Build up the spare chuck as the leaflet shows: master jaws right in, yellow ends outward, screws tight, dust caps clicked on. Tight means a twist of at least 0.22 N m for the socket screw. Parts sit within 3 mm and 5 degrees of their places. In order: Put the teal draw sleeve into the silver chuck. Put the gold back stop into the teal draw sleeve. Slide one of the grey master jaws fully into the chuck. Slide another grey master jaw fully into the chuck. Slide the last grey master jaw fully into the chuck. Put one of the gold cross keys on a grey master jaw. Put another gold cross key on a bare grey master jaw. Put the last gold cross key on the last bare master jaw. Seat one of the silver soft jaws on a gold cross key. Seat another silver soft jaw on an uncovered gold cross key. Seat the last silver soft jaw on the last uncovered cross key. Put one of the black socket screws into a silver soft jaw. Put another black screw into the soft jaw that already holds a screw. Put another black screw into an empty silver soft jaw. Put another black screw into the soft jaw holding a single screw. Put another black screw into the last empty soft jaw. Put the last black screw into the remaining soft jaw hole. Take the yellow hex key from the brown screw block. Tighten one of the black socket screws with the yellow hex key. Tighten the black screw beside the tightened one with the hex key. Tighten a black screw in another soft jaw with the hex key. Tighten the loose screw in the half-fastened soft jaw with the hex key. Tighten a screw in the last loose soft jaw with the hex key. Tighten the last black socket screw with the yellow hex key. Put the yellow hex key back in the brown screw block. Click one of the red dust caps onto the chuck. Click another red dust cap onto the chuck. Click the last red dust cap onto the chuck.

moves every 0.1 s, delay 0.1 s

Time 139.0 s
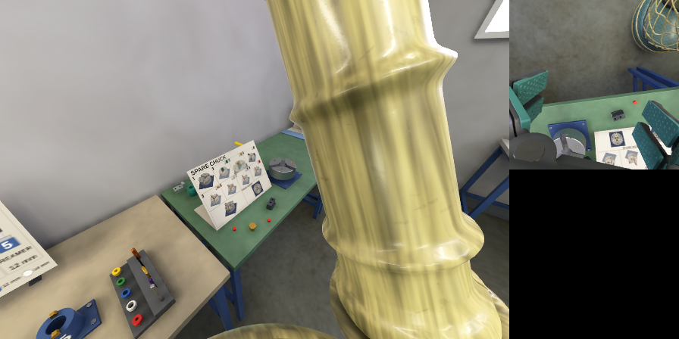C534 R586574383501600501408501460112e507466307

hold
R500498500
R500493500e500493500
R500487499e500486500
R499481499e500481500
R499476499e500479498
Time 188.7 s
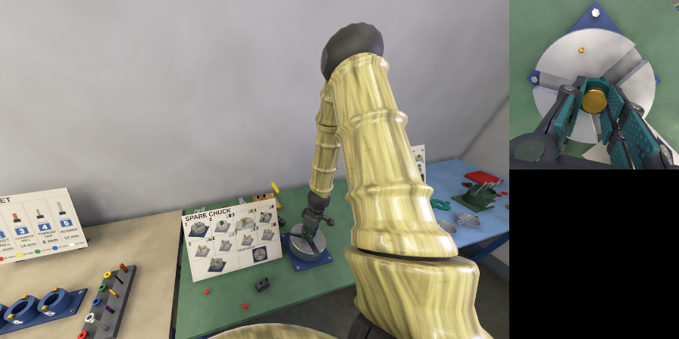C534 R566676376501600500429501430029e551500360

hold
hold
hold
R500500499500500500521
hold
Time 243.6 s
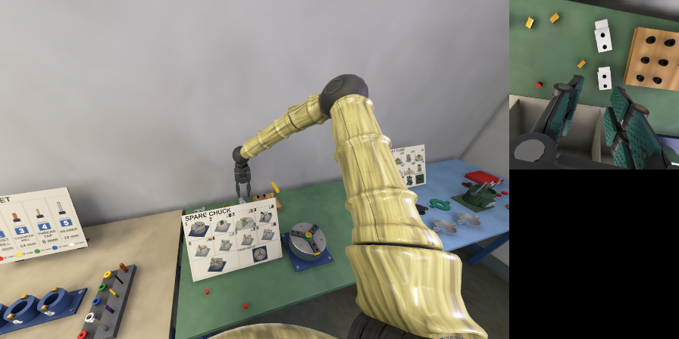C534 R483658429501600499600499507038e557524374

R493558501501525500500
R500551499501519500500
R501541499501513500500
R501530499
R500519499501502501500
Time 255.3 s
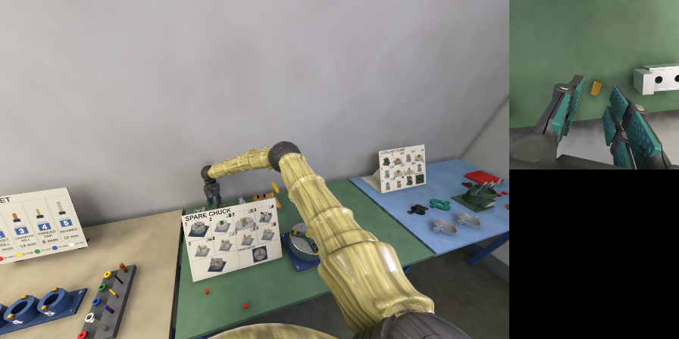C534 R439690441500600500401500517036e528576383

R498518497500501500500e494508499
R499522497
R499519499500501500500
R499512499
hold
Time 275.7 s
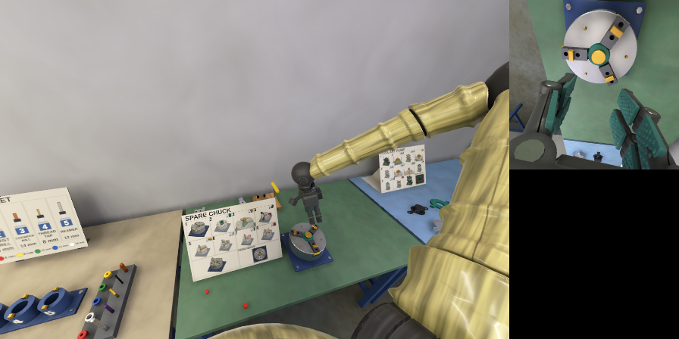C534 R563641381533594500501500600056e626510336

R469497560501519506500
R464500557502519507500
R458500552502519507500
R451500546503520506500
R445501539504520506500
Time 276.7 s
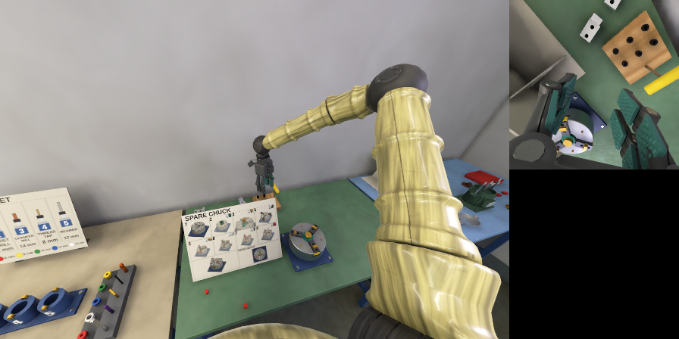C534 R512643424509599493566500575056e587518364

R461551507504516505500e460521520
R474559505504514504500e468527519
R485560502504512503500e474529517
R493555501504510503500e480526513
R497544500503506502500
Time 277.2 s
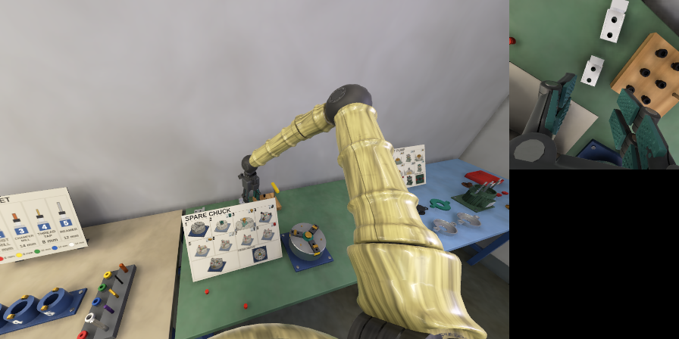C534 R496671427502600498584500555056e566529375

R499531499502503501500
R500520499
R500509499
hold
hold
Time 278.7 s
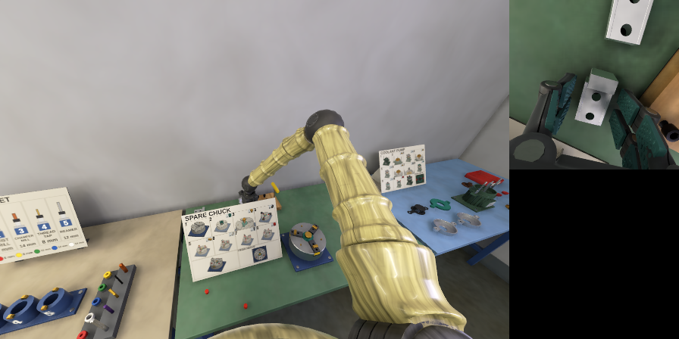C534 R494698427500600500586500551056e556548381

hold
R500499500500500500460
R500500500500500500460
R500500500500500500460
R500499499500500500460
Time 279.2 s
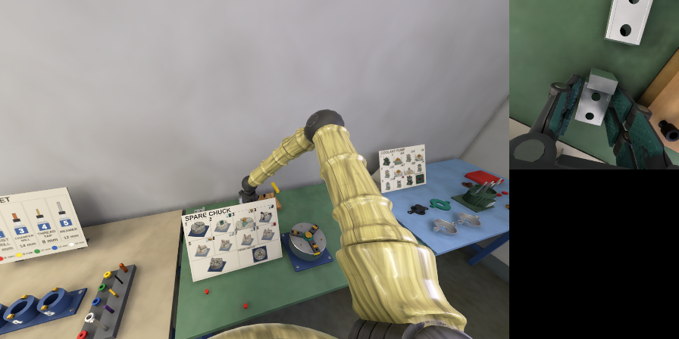C534 R494698427500600500586500551034e556548382

R499499500500500500490
R499499500500500500490
R500499500500500500490
hold
R500497499
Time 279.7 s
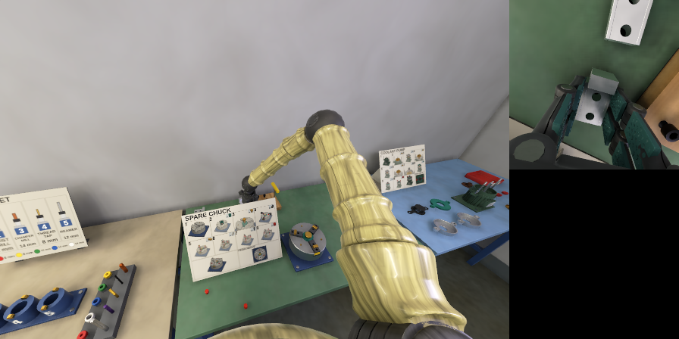C534 R494698427500600500586500551033e557548382

R499489499
R499479500
R500464500e507475493
R500451499
R500440499
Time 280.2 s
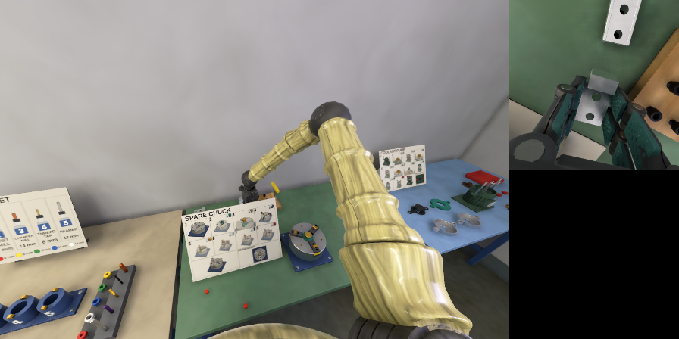C534 R494687427500600500586500551033e559542380

R503438498
R515441497
R530449495e536467479
R546467491500501500500
R556483489500502500500
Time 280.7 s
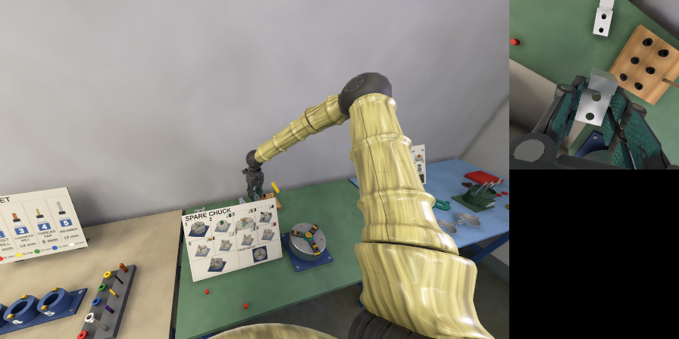C534 R504657425500600501586500551033e573522370

R562495488499504499500
R563498488499505499500
R562500484500505499500
R559499477500505499500e544492474
R552499466500506499500e539488471
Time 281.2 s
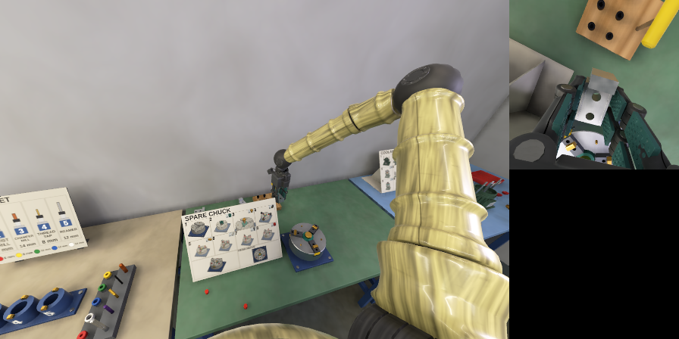C534 R537655418500600501590500544033e600517358

R544499456500506499500e535485469
R535499447500506499500e528482468
R528499442499506499500e521480469
R525499439499506499500
R524500440499506499500
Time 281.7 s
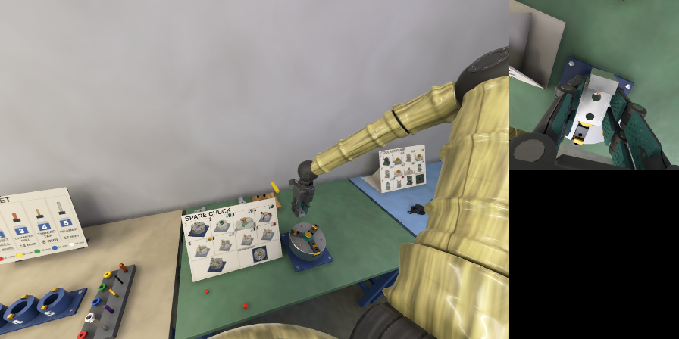C534 R556655395500600502594500535033e618509342

R523503441500505499500
R522508444500505499500
R517516456499504499500
R511524471
R505525486499501500500
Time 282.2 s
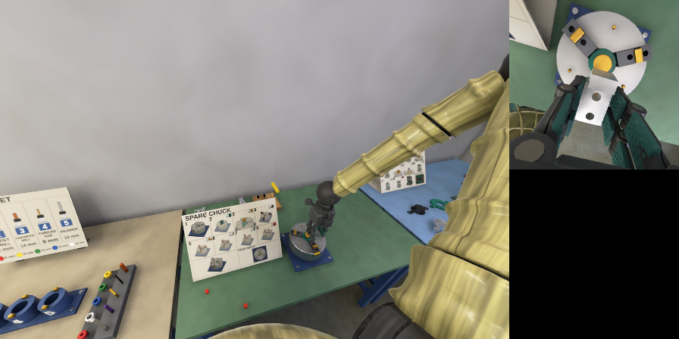C534 R568660365501600502597499526033e622500331

R501520495
R500510498
hold
R499498499
hold
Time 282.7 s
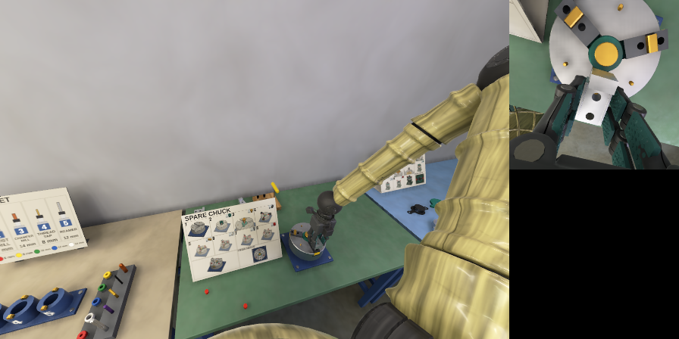C534 R569667363500600501597499525033e621505336

hold
R500501500
R500502499
R500503499499500500500
R500503499
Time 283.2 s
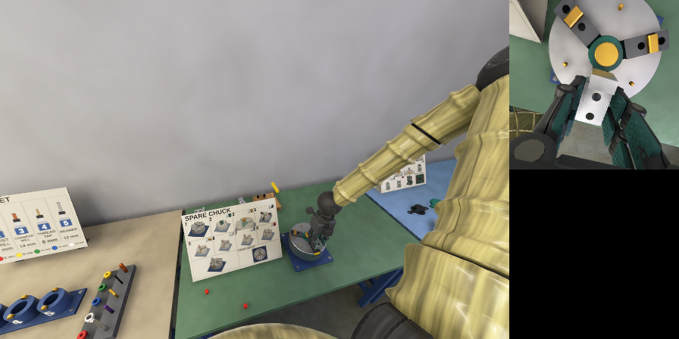C534 R569668362500600501597499525033e621505336

R500504499
R500504500
R500504500
R500504500
R500505499
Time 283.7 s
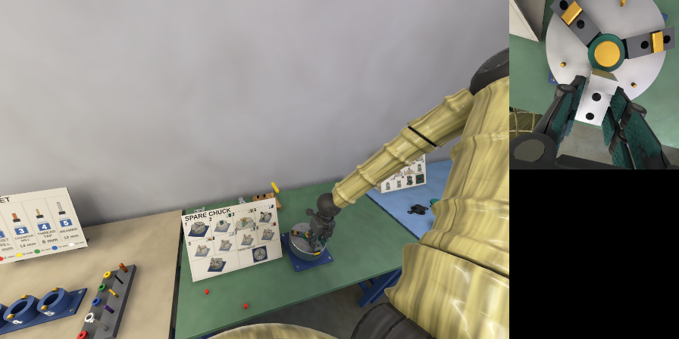C534 R570671362500600500597500525033e621507338

R500505499
R500505500
R500504500
R499502500
hold
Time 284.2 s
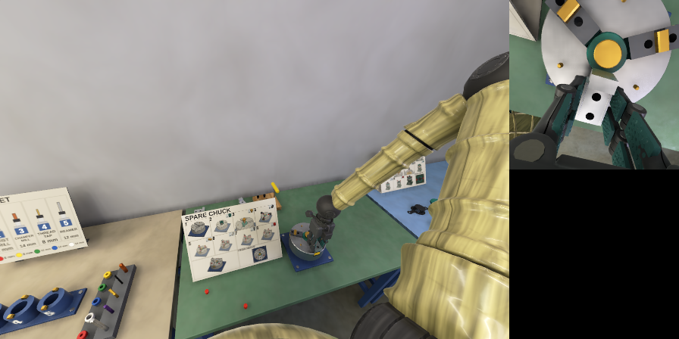C534 R570673362500600500597500525033e621510340

hold
R499499499500499500522
hold
hold
R500500500
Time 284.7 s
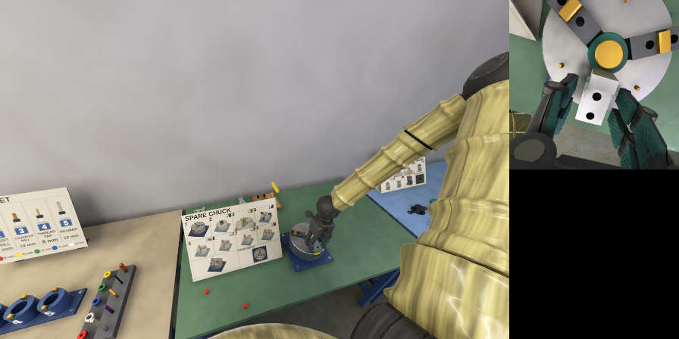C534 R570674362500600500597500526056e621510340

R500498500
R500490500
R499480502
R495470513500497500500e499480484
R491465526500494500500e502484484
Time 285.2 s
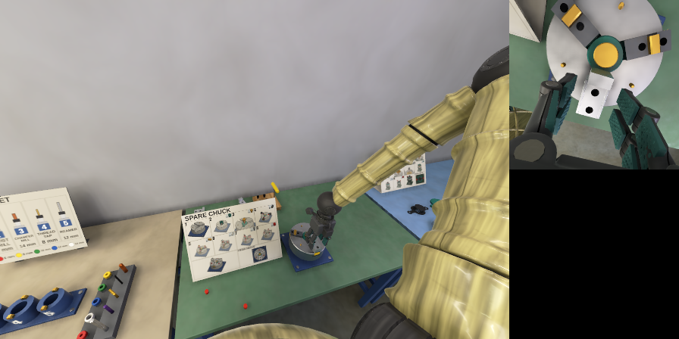C534 R569668363500600500596500527056e621506337

R487471542500492500500e504497494
R483480554500491500500e504511506
R482488560500490500500
R481493561500489500500
R480496561500488500500
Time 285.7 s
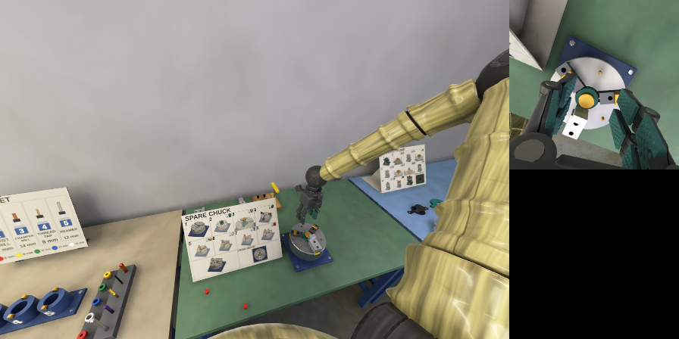C534 R562656389500600500591500542056e622506336

R479499560501487500500
R474500557501486500500
R468500554501486501500e471518532
R460500549501485501500
R453500542501485500500
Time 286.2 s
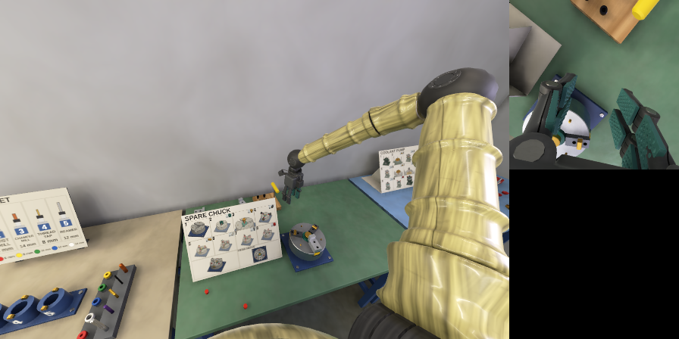C534 R547655420500600499577500563056e612519352

R447501534501485500500
R442501528502484501500
R439500520502484501500
R437500514501484501500
R436500509501484500500e451508518
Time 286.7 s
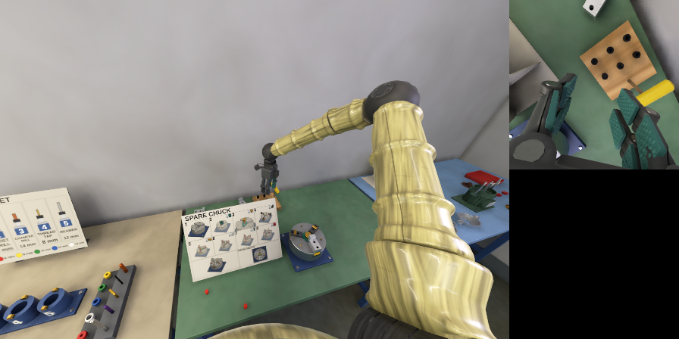C534 R517655436500600500556500583056e590527367

R436501505501484500500e452507515
R435500500501484501500e454508513
R436500497501484501500
R436500496501484500500
R436502495501485500500
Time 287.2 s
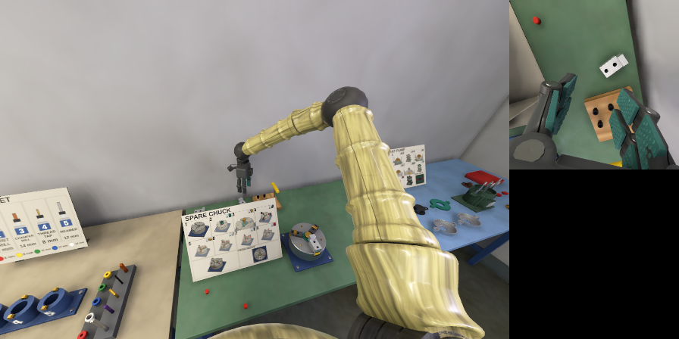C534 R483655438500600500528500596056e565531376

R436503494500486501500
R437504494500486501500e453513504
R437506495501487501500
R436509495501487500500
R438514495500488500500
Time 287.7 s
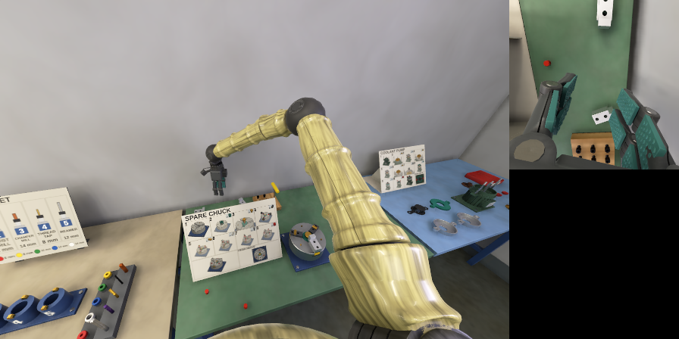C534 R448657435500600500503500600056e539539379

R440519495500489501500
R446528495501490501500
R453535496501491501500e456535495
R468539497501493500500
R482538499501495500500
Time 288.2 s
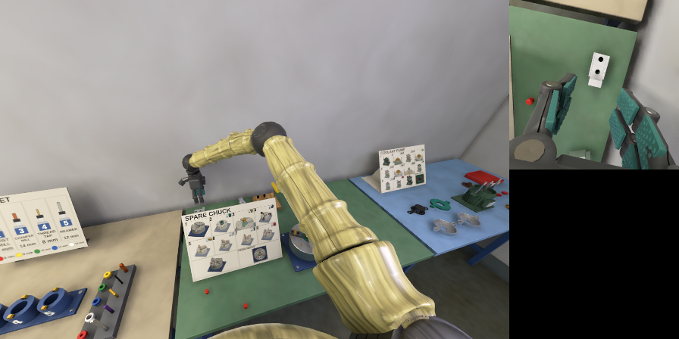C534 R419671433500600499483501599056e513556378

R494531500
R500521500
R501510500501500501500
hold
hold
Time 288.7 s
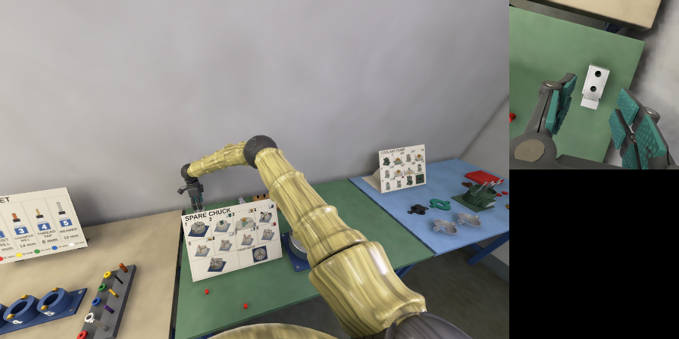C534 R416683432500600500480500598056e506567377

hold
hold
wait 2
R501500500
hold
hold
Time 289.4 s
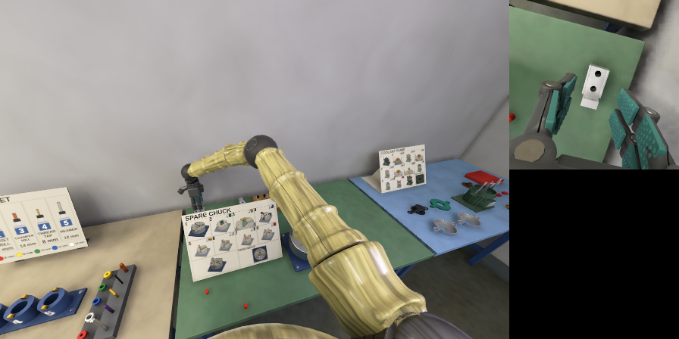C534 R417683433500600500480500598056e507567378

hold
R497509499
R494518498
R495525498
R498526500
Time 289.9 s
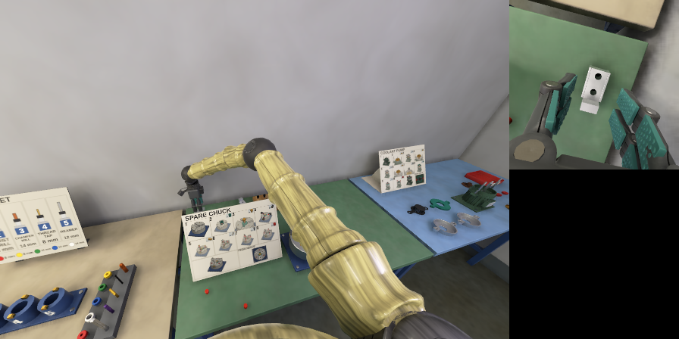C534 R416687432500600500480500598056e505571377

R500524499
R500519499
R500511500
hold
hold
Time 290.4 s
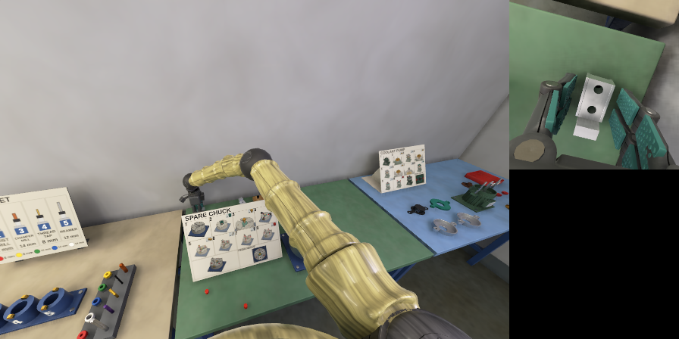C534 R415698432500600500480500598056e503579376

hold
R500500499500501500460
R500500499500501500460
R500499500500500500460
R500499500
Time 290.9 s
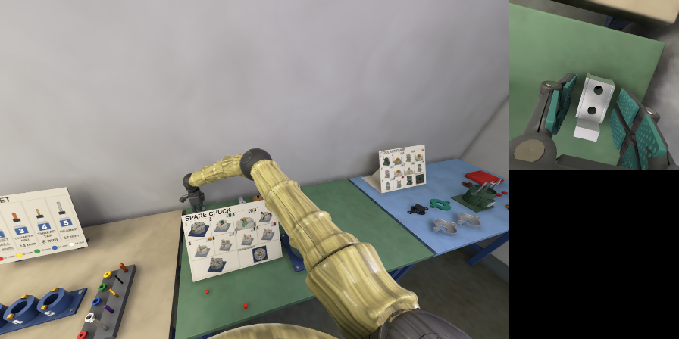C534 R415698432500600500481500598056e503579376

hold
R499500500500500500460
R500500500500500500490
R500500499500500500490
R500500499500500500490
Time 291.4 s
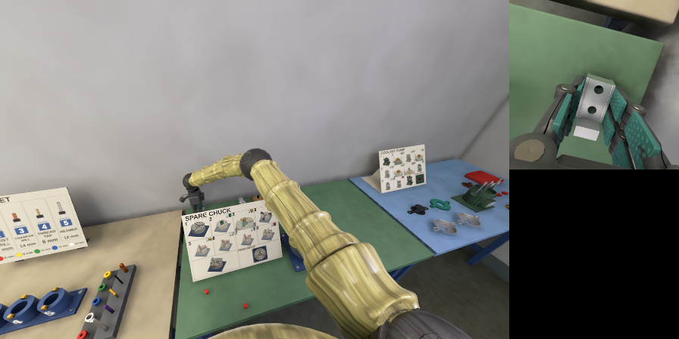C534 R415698432500600500481500598033e503579376

R500499500
R500494500e499493500
R500484500
R499469500
R500454500500501500500
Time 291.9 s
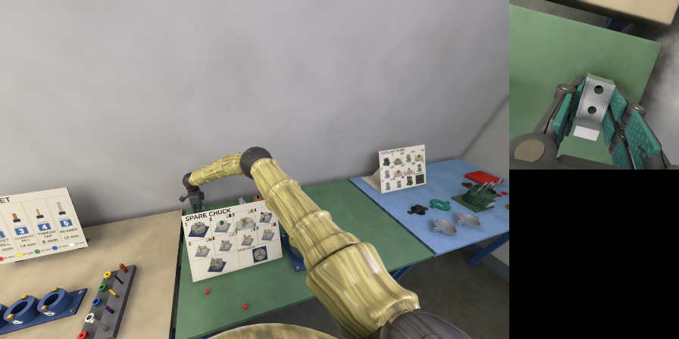C534 R415696432500600500481500598033e503577376

R501443500500503500500
R502437500500503500500e512455499
R508436499500503499500e515454498
R519439497499504499500e525452498
R535450496499504500500e538455501
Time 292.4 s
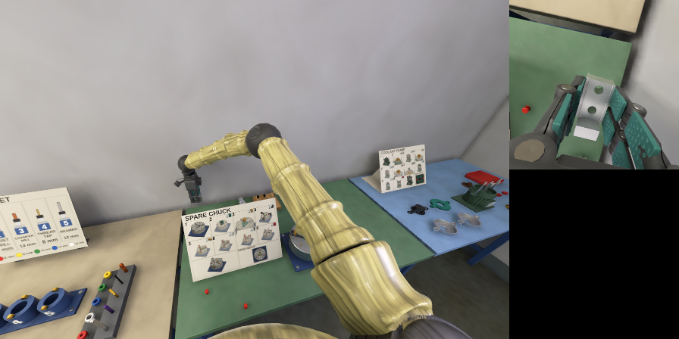C534 R417666432500600501485499599033e510555377

R551465495499504500500
R561481494499505499500
R565492493499505499500
R566498492499505499500
R566499492499505500500e555481496
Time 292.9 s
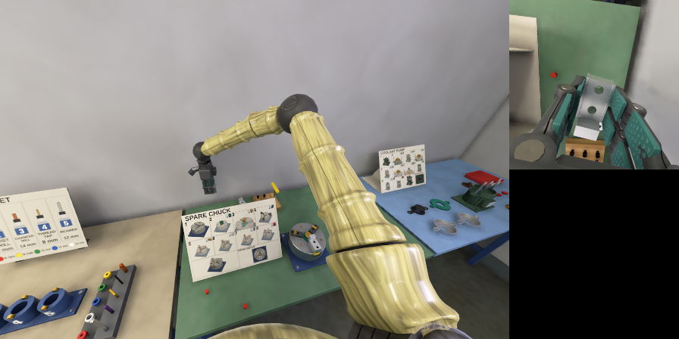C534 R443650429500600501493499600033e535535377

R566499492499505500500
R566499492500505499500
R567500492500505499500
R566500493499506499500
R566499493499506499500e552491486
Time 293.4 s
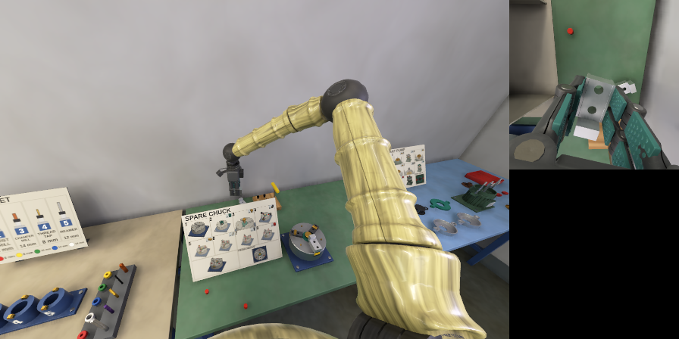C534 R479650425500600502502499600033e566526373

R566499492500505499500e552492483
R566499492500505499500e553495482
R566500492499505499500e553498480
R565500491499505499500
R565500489500505499500
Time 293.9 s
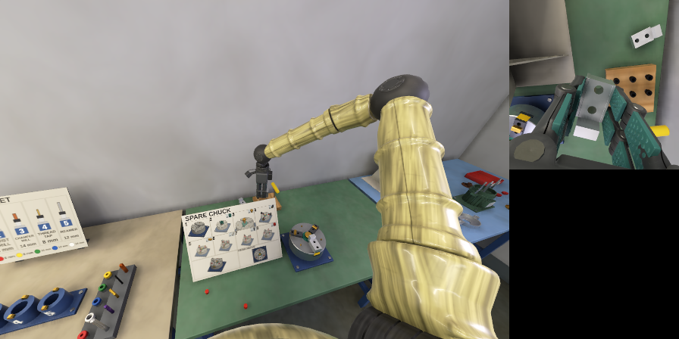C534 R514650421500600501512499599033e595523364

R562499482500505499500
R558499471500505499500
R547499458500504499500
R532500446499504499500e540497466
R519505440499504499500
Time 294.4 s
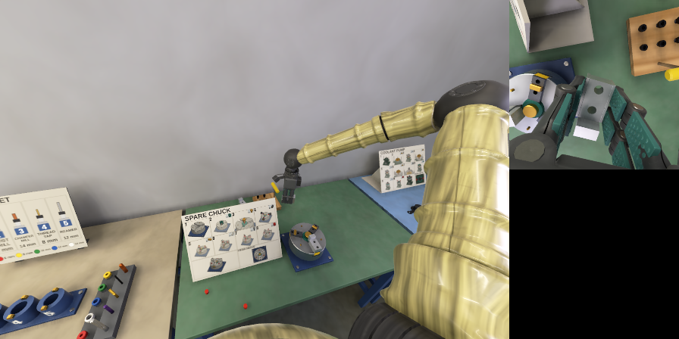C534 R545650408500600502520498598033e624524347

R511513439499503499500
R507523450499503499500
R505532467
R502534484499501499500
R500527495
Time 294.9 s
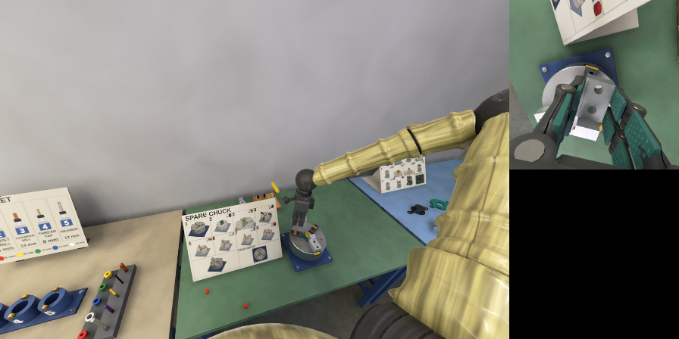C534 R552659382501600501526498597033e634525339

R499515498500501500500
R500505498
hold
hold
hold
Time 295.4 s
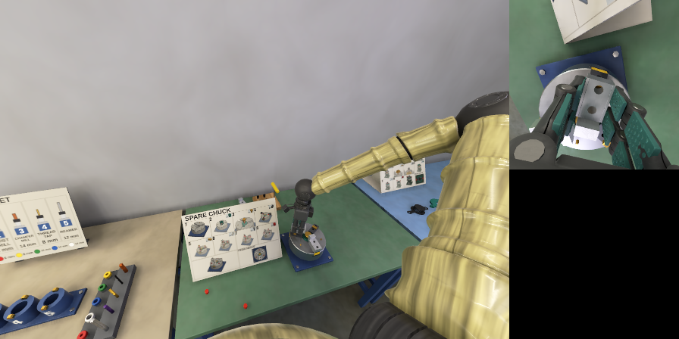C534 R552667380501600501527499596033e632528343

hold
hold
R498499499
hold
R499499500
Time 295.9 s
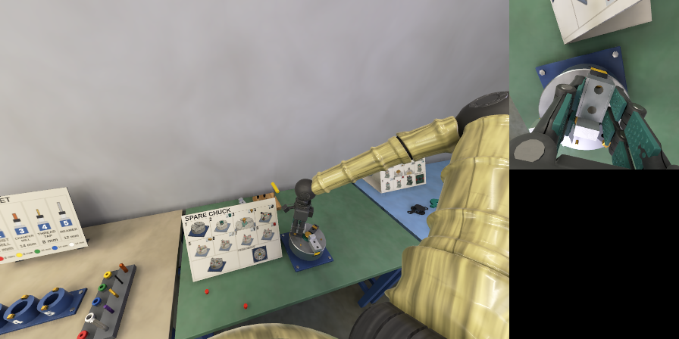C534 R552667380501600501527499596033e632528343

hold
hold
hold
R500501500
R500503500500500501500
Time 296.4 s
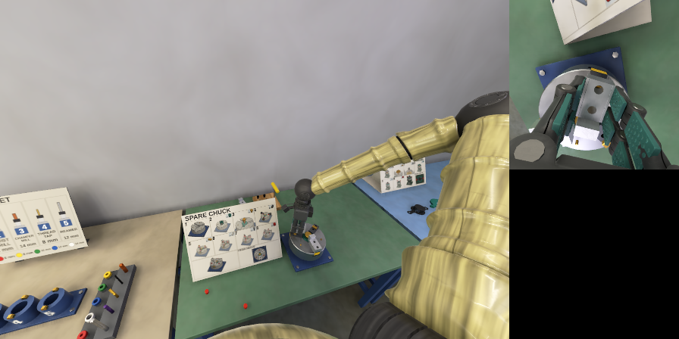C534 R552667380501600501527499596033e632528343

R500504500
R501503499
R500503499
R499504499
R499505500
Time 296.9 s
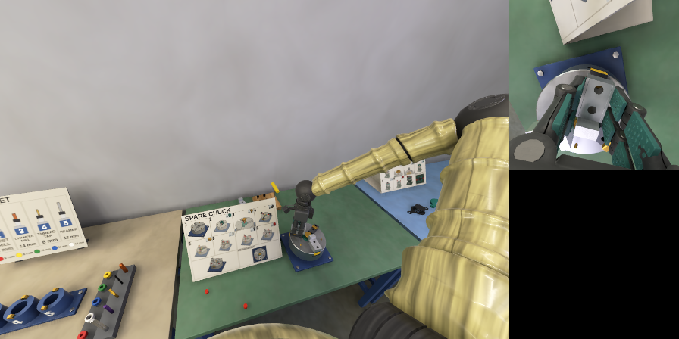C534 R552669380500600501527499596033e632530343

R500505500
R500505500
R499504499
R499504499
R500504499
